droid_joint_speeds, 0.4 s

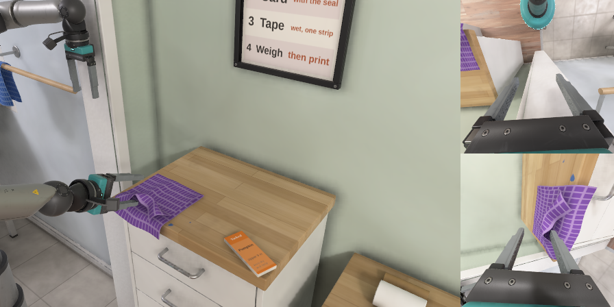R joints 99 139 -138 131 5 1 -41, 261 -387 1080, 91 4 -42, -42 -3 -91, 56. L joints 101 12 -86 87 100 -96 76, 399 -39 1220, 0 0 -100, 0 100 0, 80. Torso joints 416. Camera -252 -1021 1617, 72 50 -48, 58 -82 3

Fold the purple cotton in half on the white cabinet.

[0.10, -0.08, -0.05, -0.03, 0.01, -0.07, 0.01, 0.30, 0.00, 0.00, 0.00, 0.01, 0.00, 0.00, 0.00, 0.00, 0.000]
